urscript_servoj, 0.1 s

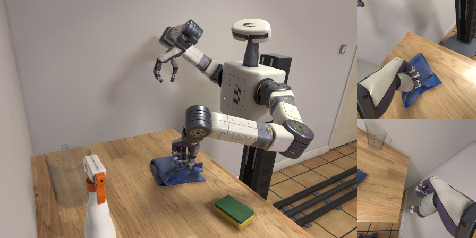R joints 125 18 -86 99 -92 101 -89, 490 -7 267, 0 0 -100, 97 -23 0, 32, tips 15 23 125, 21 70 125, 4 70 125, -13 71 122, -28 73 109. L joints 77 55 -63 74 114 -99 -78, 545 334 56, 0 3 -100, 20 98 3, 0, tips 15 -38 125, 21 -54 126, 4 -52 126, -13 -47 122, -28 -49 109. Torso joints 627. Camera 915 981 521, -41 -83 -38, -90 43 4
servoj([2.1730, 0.3108, -1.5020, 1.7271, -1.6092, 1.7696, -1.5470]) # right
rq_move(170) # right
set_thumb([0.015, 0.023, 0.125]) # right
set_index([0.021, 0.070, 0.125]) # right
set_middle([0.004, 0.070, 0.125]) # right
set_ring([-0.013, 0.071, 0.122]) # right
set_little([-0.028, 0.073, 0.109]) # right
servoj([1.3485, 0.9642, -1.0933, 1.3000, 1.9853, -1.7291, -1.3563]) # left
rq_move(255) # left
set_thumb([0.015, -0.038, 0.125]) # left
set_index([0.021, -0.054, 0.126]) # left
set_middle([0.004, -0.052, 0.126]) # left
set_ring([-0.013, -0.047, 0.122]) # left
set_little([-0.028, -0.049, 0.109]) # left
set_torso([0.627])

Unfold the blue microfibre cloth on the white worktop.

rq_move(169) # right
set_index([0.021, 0.071, 0.125]) # right
servoj([1.3532, 0.9656, -1.0998, 1.2998, 1.9898, -1.7260, -1.3569]) # left
set_thumb([0.017, -0.061, 0.117]) # left
set_index([0.020, -0.041, 0.121]) # left
set_middle([0.005, -0.047, 0.123]) # left
set_little([-0.028, -0.050, 0.109]) # left
